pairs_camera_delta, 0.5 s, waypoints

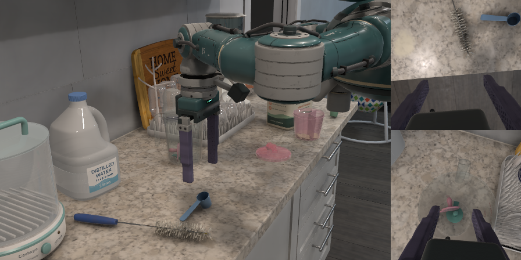R -22 -52 1221, -50 71 50, 34 -37 87, 47. L 10 66 775, 3 94 34, 51 -31 80, 80. Camera 520, -3 -94 -34

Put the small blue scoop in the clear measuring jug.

R: position x=+30 y=-15 z=-93 rotation rx=-1.0 ry=-14.6 rz=-5.6 | L: position x=+0 y=+0 z=+0 rotation rx=-0.1 ry=+0.0 rz=+0.0
